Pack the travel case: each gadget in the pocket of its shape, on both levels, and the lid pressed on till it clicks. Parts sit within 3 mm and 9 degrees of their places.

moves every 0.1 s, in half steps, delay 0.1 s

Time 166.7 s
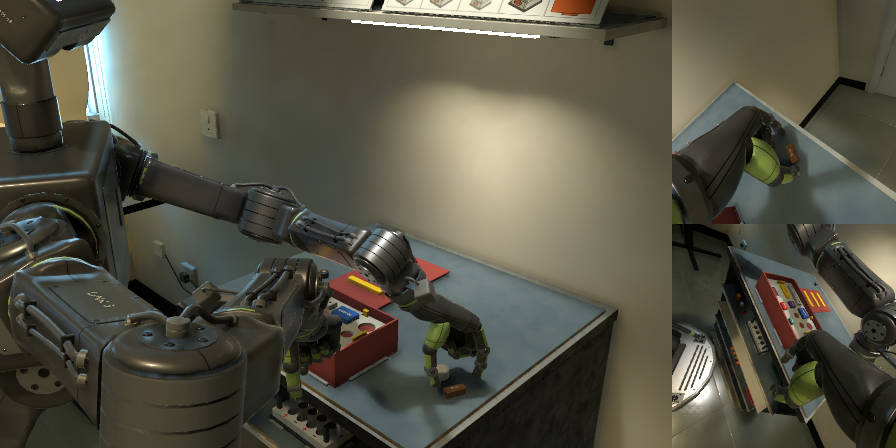C522 R484632437500600501513499599024t515520624i515574625m507544574r490540566l478539560e471565341 L543647459505598483405499469036t515488624i515419625m507457574r490460566l478461559e468605520

hold
L496508502501498498500t500494500i500505500
L496516502i500504500e500502497
L496520502i500504500
L498520503501500498500t500496500i500504500
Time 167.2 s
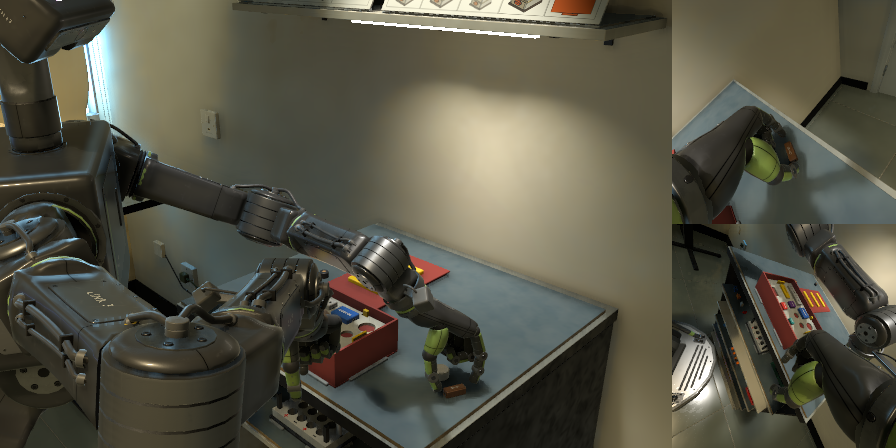C522 R484632437500600501513499599024t515520624i515574625m507544574r490540566l478539560e471565341 L543650459506598483405500468029t516483624i515423625m507457574r490460566l478461559e467606519

L496516502t500501500i499500500
L497504500t500496500i500504500
Lt500501500i500499500
Lt499501500
Lt500496500i500504500
L499496502i500504500
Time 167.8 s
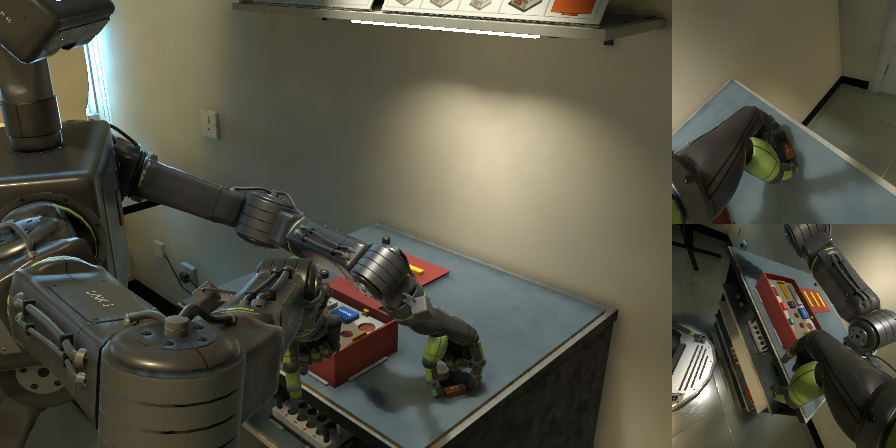C522 R484632437500600501513499599024t515520624i515574625m507544574r490540566l478539560e471565341 L543653459506599484405501468026t515482624i515425625m507457574r490460566l478461559e467607519

Lt500495500i500504500
L500496503499498502500t500495500i500504500
Lt500496500i500504500
L497498500500500500500t499500500i499500500
L497498500t500496499i501504499
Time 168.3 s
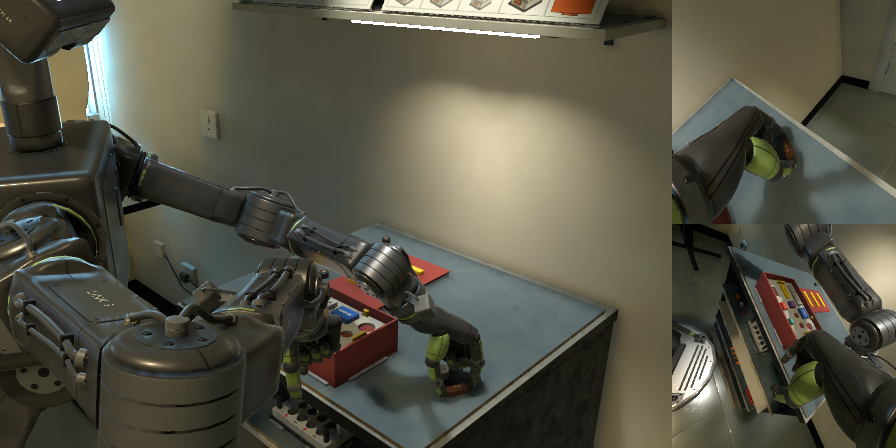C522 R484632437500600501513499599024t515520624i515574625m507544574r490540566l478539560e471565341 L543652459505598484405500468018t515476625i515430625m507457574r490460566l478461559e467607519

Lt500491498i501509498m500500497r500500497l501500498
L497492500t501487497i502513497
L495468503500502500500m500500497r500500497l501500497
L487442507500506500500t501487497i501512497m500500497r500500497
L464420523500516500500m500500497r500500497l500500498
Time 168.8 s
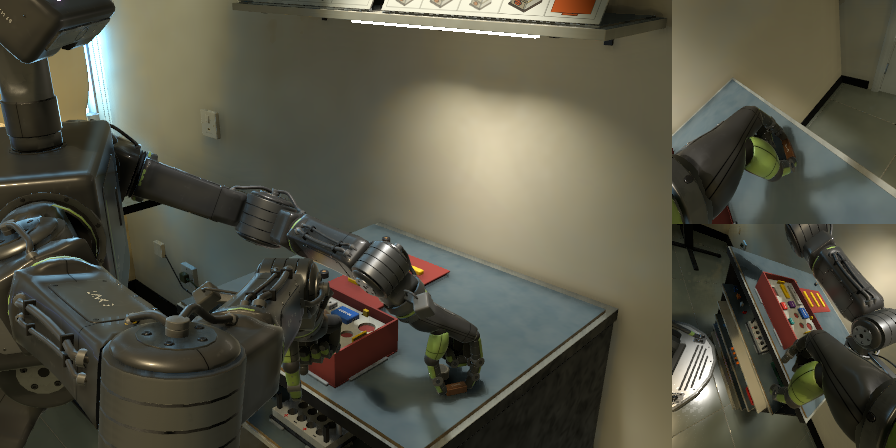C522 R484632437500600501513499599024t515520624i515574625m507544574r490540566l478539560e471565341 L543650459505599484405500468016t515475624i515431625m507457571r490460563l479461557e467606519

L438416540500526500500m500500497r500500497l500500498e490476584
L414438554500538500500m500500497r500500497l500500498e472484610
L396464563500548500500e451496620
L391486567500550500500m500500497r500499498l500499498e434502619
L390494566500552500500
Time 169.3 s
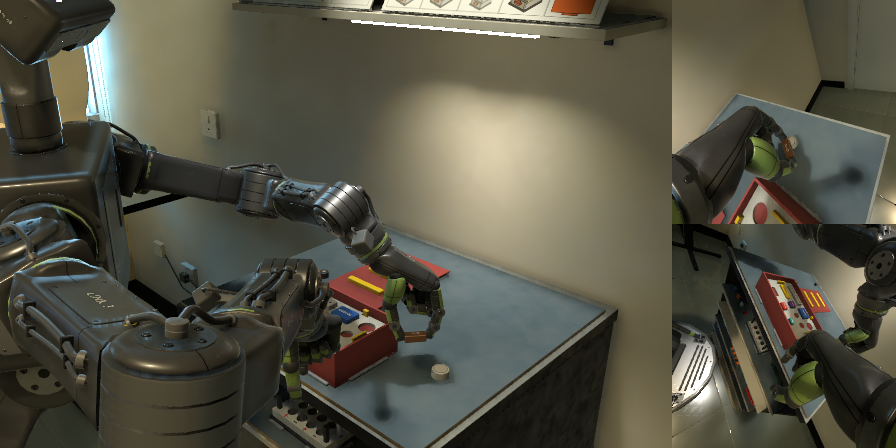C522 R484632437500600501513499599024t515520624i515574625m507544574r490540566l478539560e471566341 L525634470502599483400501495016t515475624i515431625m507457566r490460559l479460554e461602543

L387498566500552503500
L388496567500552503500m500499498r499499499l500499499
L388498567499552502500
L387498566499552502500
L388506564500552503500m500499500r500499499l500499499
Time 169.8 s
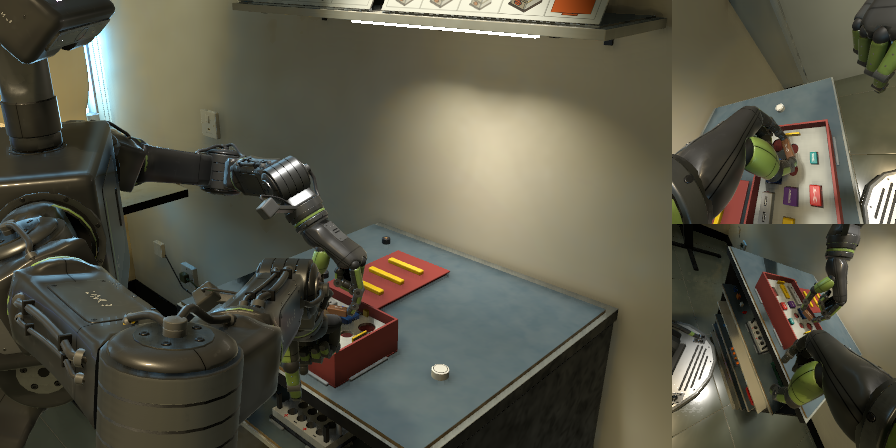C522 R484632437500600501513499599024t515520624i515574625m507544574r490540566l478539560e471566340 L496632488494599485409501541017t515475624i515431625m507456563r490459557l478459552e438600571

L396514561499548502500
L423530546499536502500
L452538528499524502500
L477528513
L492510504
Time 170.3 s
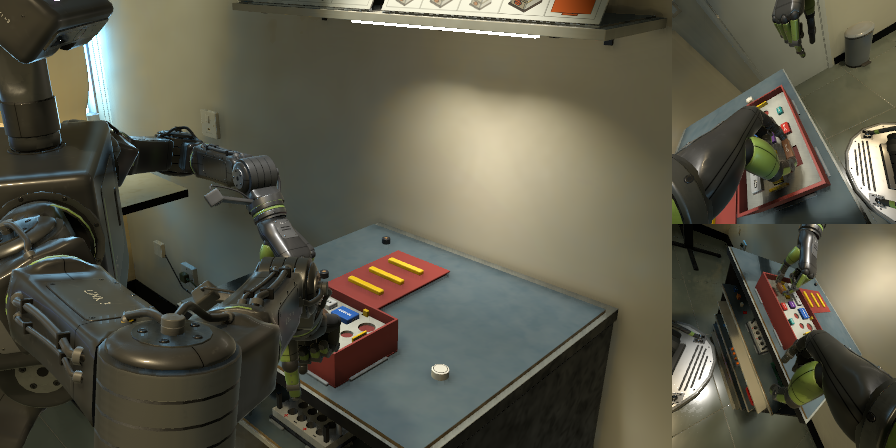C522 R484632438500600501513499599024t515520624i515574625m507544574r490540566l478539560e471566341 L473638502488599488430501571017t515475624i515431625m507455563r490458556l478458551e414594583

hold
hold
L500500497502502501500
L501502496503502502500
L500504497
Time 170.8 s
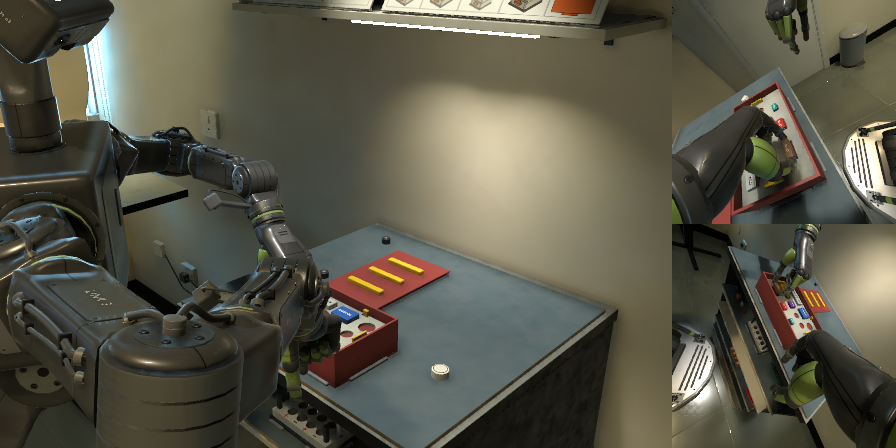C522 R484632438500600501513499599024t515520624i515574625m507544574r490540566l478539560e471566341 L472640502487598488431500572017t515475624i515431625m507455563r490458556l478458551e413594583

L500504500
hold
hold
hold
L498500499t500494499i501506499
Lt499500500i500501500
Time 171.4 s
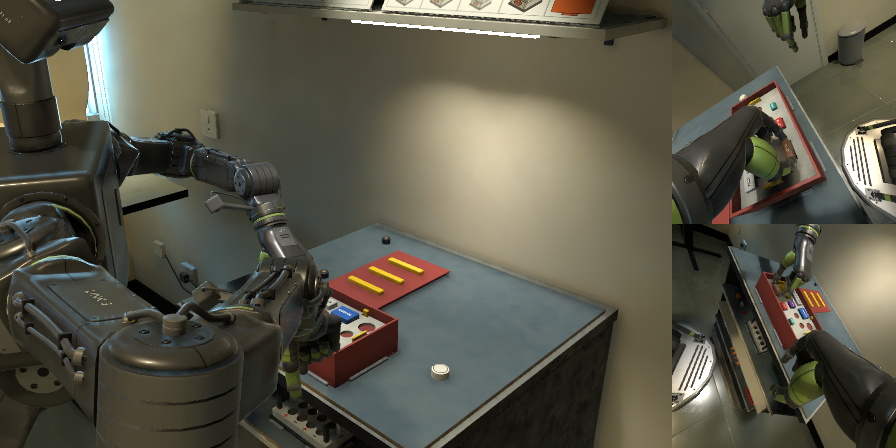C522 R484632438500600501513499599024t515520624i515574625m507544574r490540566l478539560e471566341 L472641502486598489431499573017t515475624i515431625m507455563r490458556l478458551e414595583

Lt500502500i500498500
Lt500504500i500496500
Lt500508500i500492500m500501503r500501502l500501501
Li500494500m500501507r500503503l501502505
Lm500502507r500501506l500501503
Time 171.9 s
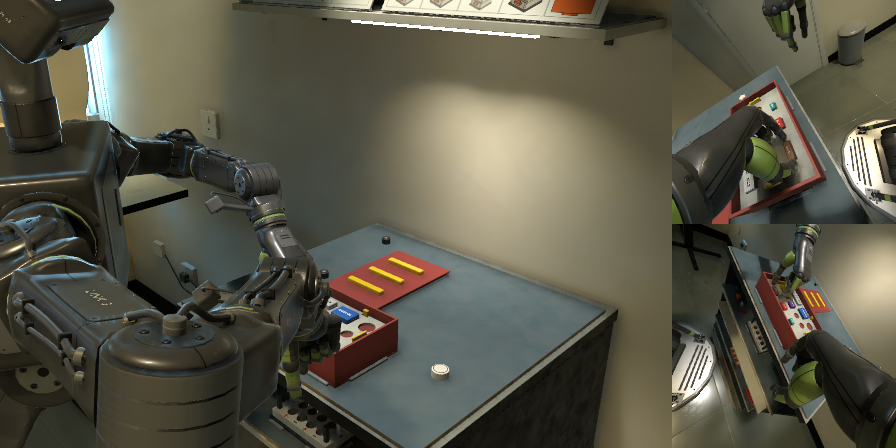C522 R484632438500600501513499599024t515520624i515574625m507544574r490540566l478539560e471566341 L472641502486598489431499573025t515480624i514426625m507455564r490458556l478458551e414595583

Lm499500506r500500504l501502505
Lt501500500m499500504r500500503
Lm500500503r500500502l501501504
Lm500500502r500500502l500500502
Lr500500502l500500502
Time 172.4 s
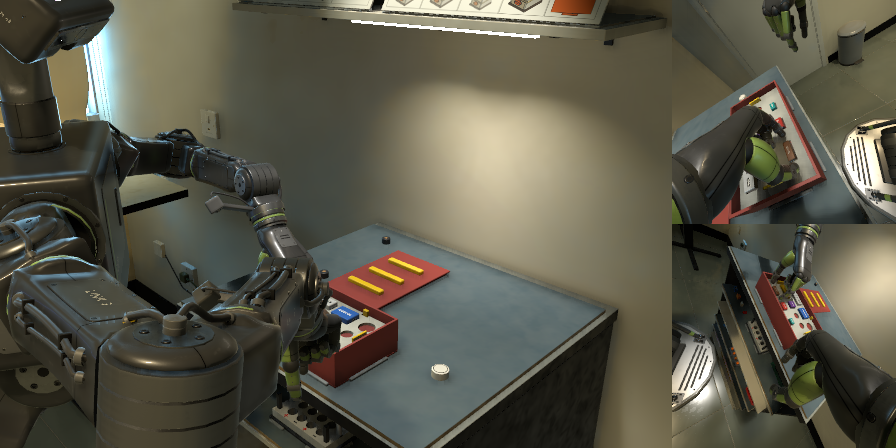C522 R484632438500600501513499599024t515520624i515574625m507544574r490540566l478539560e471566341 L472641502486598489431499573030t515484624i514422625m506457573r490460564l479461559e414595583

Lr500500502
Lr500500502
hold
L497496500
L497492500
L504480508500498500500
L511466521501494498500
L523462549501486498500
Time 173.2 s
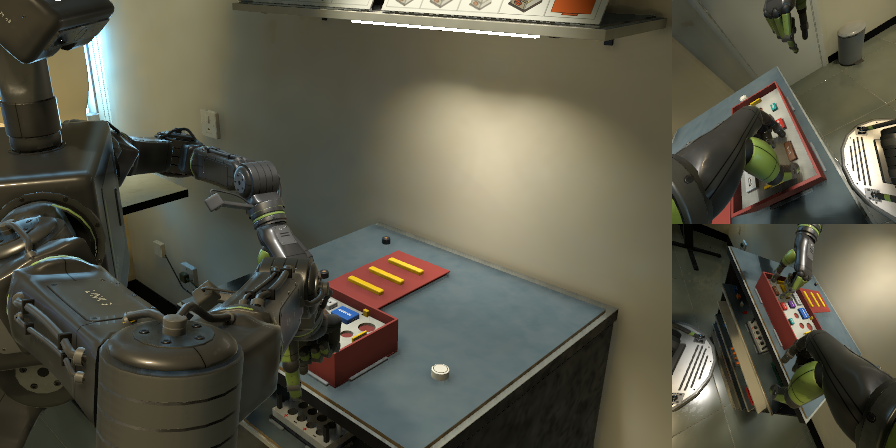C522 R484632438500600501513499599024t515520624i515574625m507544574r490540566l478539560e471566341 L473639502487598489431499572030t515484624i515422625m506456574r490460566l479461560e414594583

L539470579504476498500
L553482601504468498500
L558494607504466495500
L560500608504468495500e479480507
L557502609505468497500
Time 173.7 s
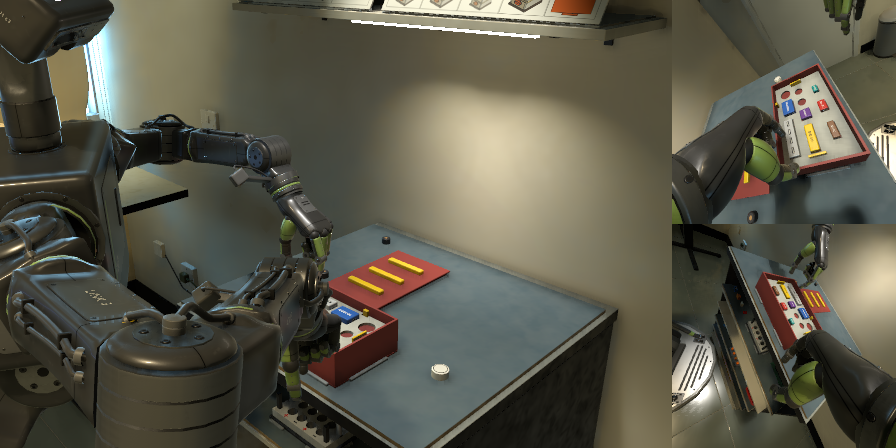C522 R484632438500600501513499599024t515520624i515574625m507544574r490540566l478539560e471566341 L484633523491599489416499555030t515484624i515422625m506456574r490460566l479461560e407588586

L559500610505466497500
L558502607505466497500
L558502607507466498500
L559500605507466498500
L559500605507466498500
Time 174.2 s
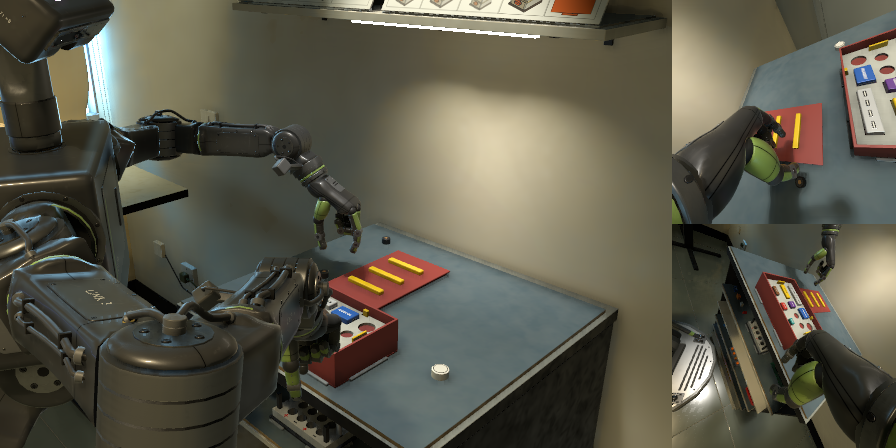C522 R484632438500600501513499599024t515520624i515574625m507544574r490540566l478539560e471566341 L501634553496600491404499527030t515484624i515422625m506456574r490460566l479461560e407587586

L559502605507468498500
L560502608507466498500
L560502608507466498500
L558512604506468499500
L559526600507468501500e567506474
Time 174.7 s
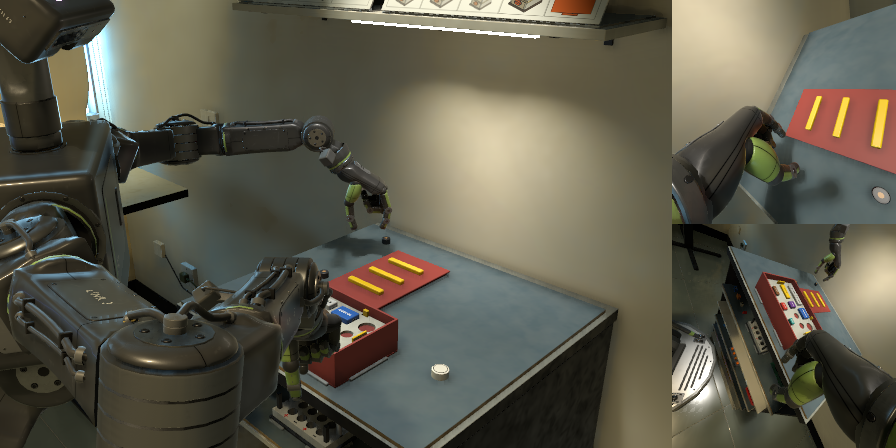C522 R484632438500600501513499599024t515520624i515574625m507544574r490540566l478539560e471566341 L517636582499600495400499496030t515484624i515422625m506456574r490460566l479461560e417589583

L546542580507474501500e562508473
L530552549506484499500
L514546521504492498500
L503524505
hold
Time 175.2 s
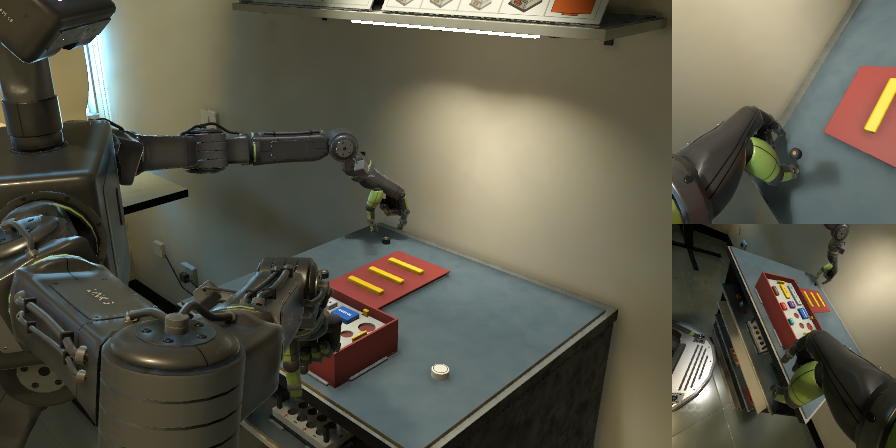C522 R484632438500600501513499599024t515520624i515574625m507544574r490540566l478539560e471565341 L527646601499600499403499477030t515484624i515422625m506456574r490460566l479461560e431592577

hold
hold
hold
hold
L502496494
hold
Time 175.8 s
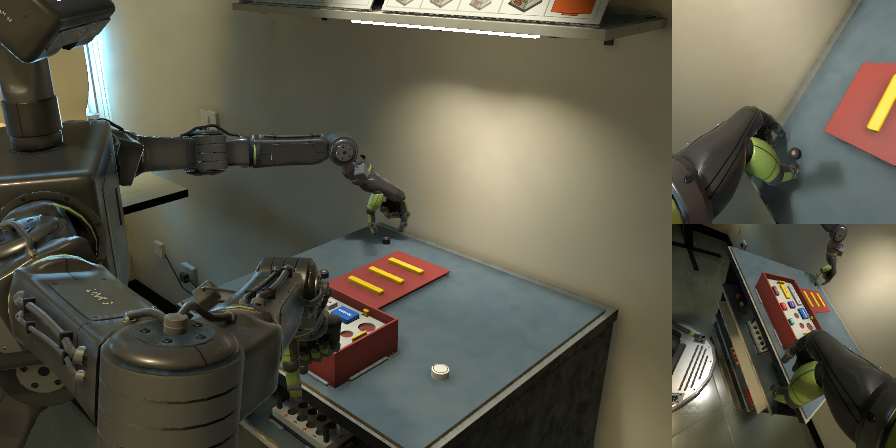C522 R484632438500600501513499599024t515520624i515574625m507544574r490540566l478539560e471565341 L527647601499600499403499477030t515484624i515422625m506456574r490460566l479461560e431593577

hold
hold
L494504501t500495500i501505500
L492514501
L493520499t500495500i500505500
L496522499502500501500t500496500i500504500
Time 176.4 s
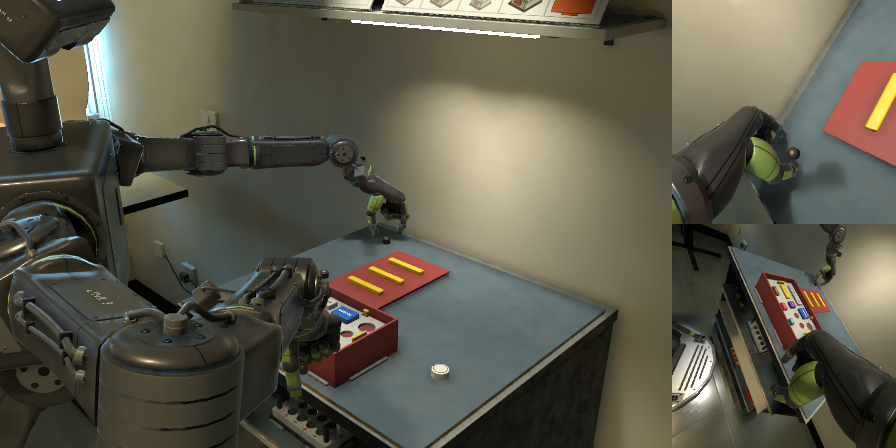C522 R484632438500600501513499599024t515520624i515574625m507544574r490540566l478539560e471565341 L527649601500600500403499477025t515481624i515426625m506456574r490460566l479461560e430593577

L498514499t500496500i500504500
Ll500500499
Ll501500500
Lt500496499i500504499r500500499l500500499
Lt499500500i499500500r499500500l501500500
Lt500496499i500504499r500500499
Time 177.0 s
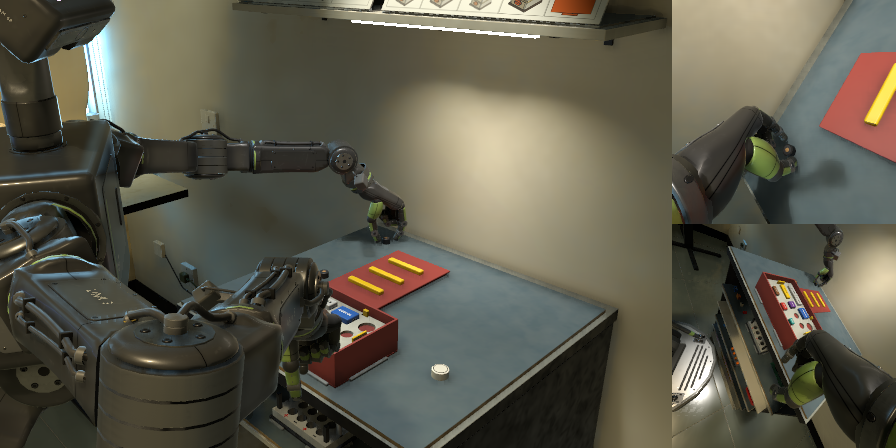C522 R484632438500600501513499599024t515520624i515574625m507544574r490540566l478539560e471565341 L527652601499600500403499477015t515474624i515432625m506456574r490460566l479461559e431595577

Lt500501500i500499500r500500501
L497496500
Li500498501
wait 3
L500498497t500496501i500505500
L500500497501498498500
Lt500495500i500506500
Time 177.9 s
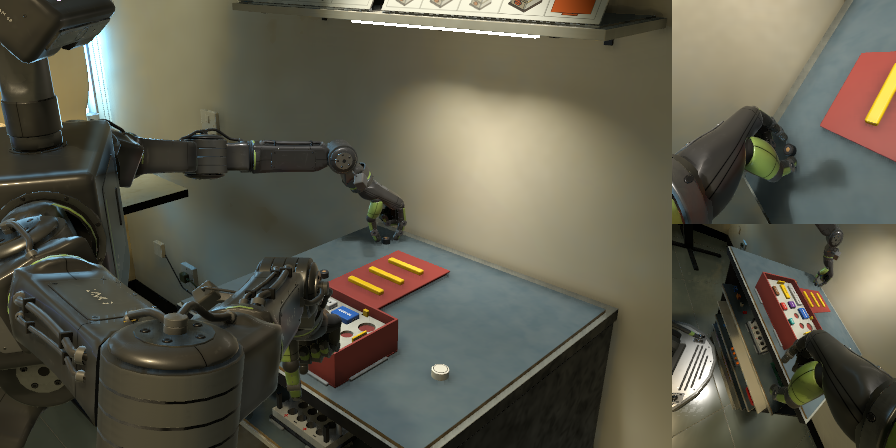C522 R484632438500600501513499599024t515520624i515574625m507544574r490540566l478539560e471565341 L527652601499600500403499477015t515474624i516431626m506456574r490460566l479461559e431595577

Lt500494500i500506500
Lt500494500i500506500
Lt500499499i500502499
Lt501495498i501506498r500500499l500500499
L498494496t501489496i502511496m500500497r500500497l500500498
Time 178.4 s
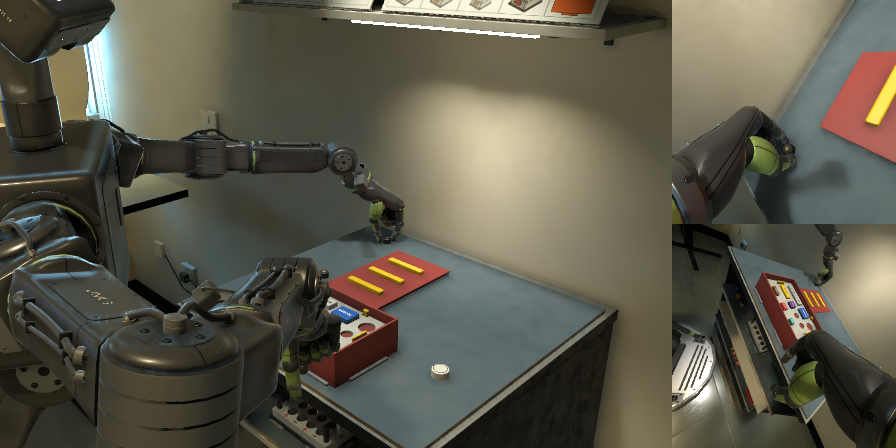C522 R484632438500600501513499599024t515520624i515574625m507544574r490540566l478539560e471565341 L527652601500600501403500476008t515469625i515437626m506456574r490460566l479461559e430595577

L495474481t501486496i502513496l500500497
L490454461m500500497r500500497
L483450425m500500497r500500497l501500497
L475458393m500500497r500500497
L471468375m500500497r500500497l501499498e474488513
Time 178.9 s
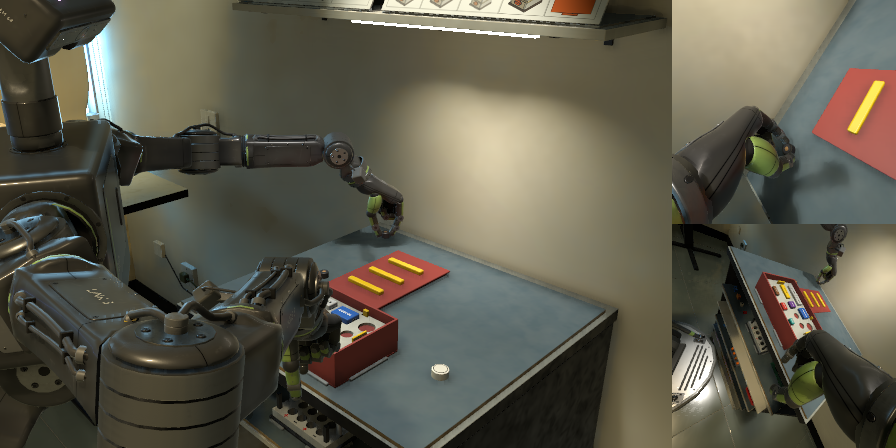C522 R484632438500600501513499599024t515520624i515574625m507544574r490540566l478539560e471565341 L525645592500600501403500476006t515469624i516439625m506456570r490460562l479461556e426592580

L471476372t502487496m500500497r500500497l500500498
L472480371
L472482371m500500497r500499498l500499498
L472480371
L472480371m500500497r500499498
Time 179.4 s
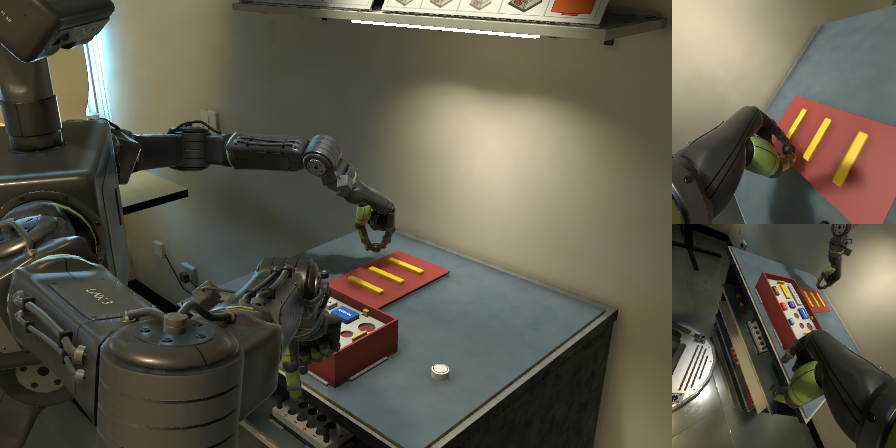C522 R484632438500600501513499599024t515520624i515574625m507544574r490540566l478539560e471565341 L518639559500600501403501476006t515468624i516439625m506456566r490460558l479460553e422592581

L472480371e543506481
L472480374m500499499r499499499l500499499
L472480374
L471480372
L471480375r500498499
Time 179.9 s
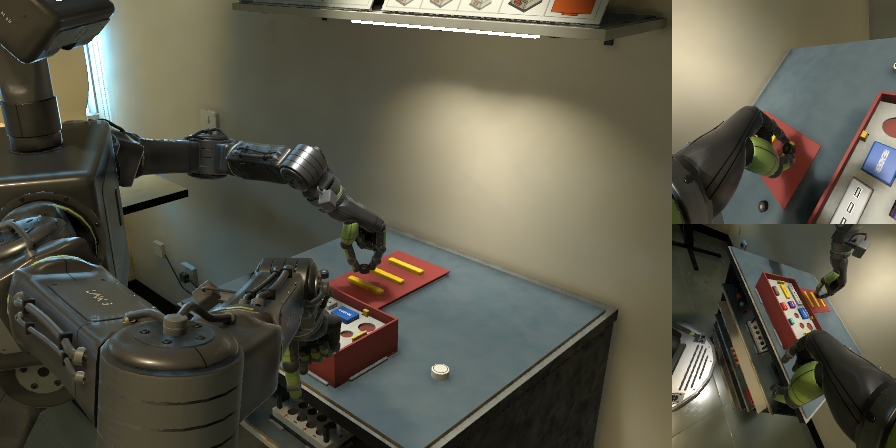C522 R484632438500600501513499599024t515520624i515574625m507544574r490540566l478539560e471565341 L511634524500600501403501476006t515468624i516439625m506455563r490459556l479459551e434595575

L472484374e580506434
L473498376
L475514383
L480536415
L488546454499500502500
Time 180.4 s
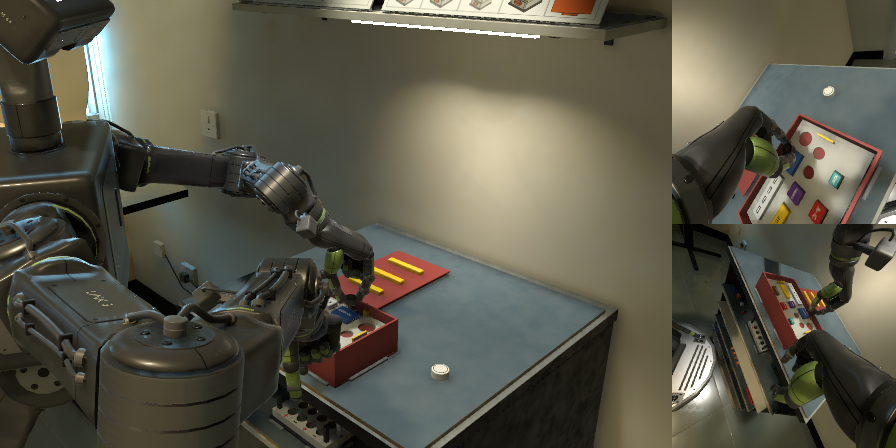C522 R484632437500600501513499599024t515520624i515574625m507544574r490540566l478539560e471566341 L504632491500600501403500476006t515468624i516439625m506455563r490457556l478458551e454599556

L492534484
hold
hold
hold
hold
